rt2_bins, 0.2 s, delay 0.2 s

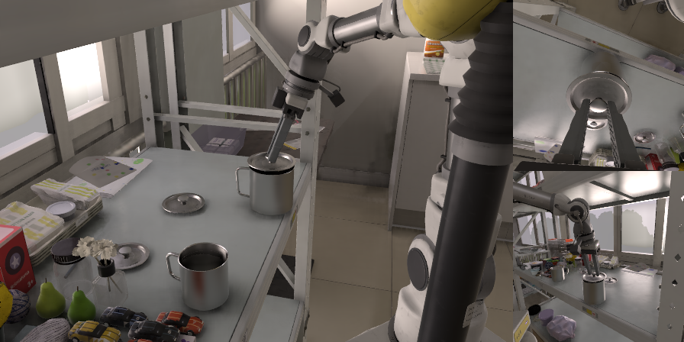R 418 73 126, 17 30 -94, -87 50 0, 25. Camera -330 539 485, 79 -45 -41, -49 -87 0

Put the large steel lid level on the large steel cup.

0 128 128 127 128 128 128 255
